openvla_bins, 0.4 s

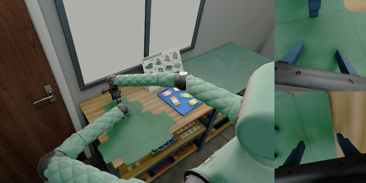R -171 83 1400, 3 77 64, -55 -52 65, 80. L -108 170 1321, -4 23 97, 100 -5 5, 80. Base. Camera 1022, 0 -75 -66

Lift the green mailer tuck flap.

128 138 134 128 128 128 185 127 128 128 128 128 128 185 128 128 128
